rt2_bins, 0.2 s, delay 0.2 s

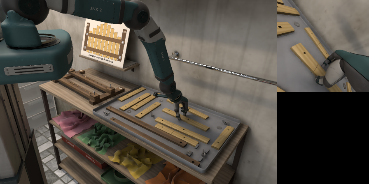R 645 207 18, 9 -15 -98, 85 53 0, 18, tips 15 25 124, 15 70 124, 6 44 69. Base. Camera 202 -667 650, 21 86 -46, 97 -23 0

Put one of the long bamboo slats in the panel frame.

0 128 128 134 128 128 128 246 129 128 128 128 128 128 128 128 127 128 128 128
